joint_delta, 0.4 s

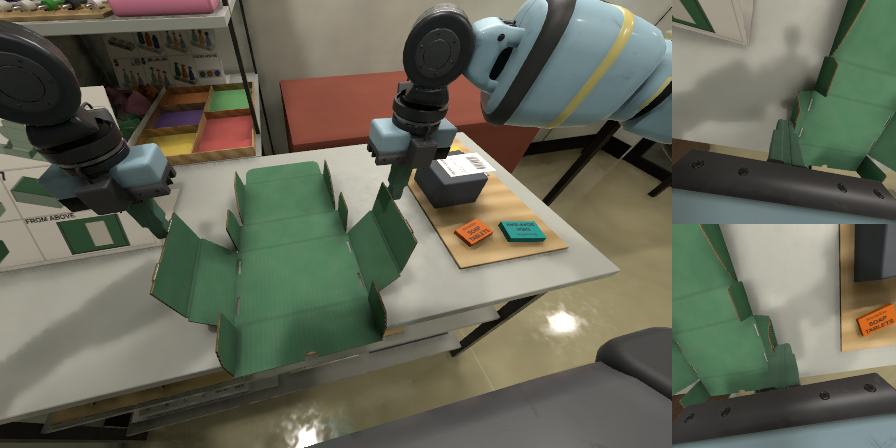R joints 136 42 -91 102 103 -93 60, 514 -189 141, 0 5 -100, 1 -100 -5, 0. L joints 133 42 -88 103 102 -94 63, 509 186 142, 0 -5 -100, 1 -100 5, 0. Torso joints 324. Base. Head -13 48. Camera 218 -17 422, 65 -15 -75, -22 -98 0

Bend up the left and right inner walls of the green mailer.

R529547497527526462485500 L515515507508500458461516 B500500500
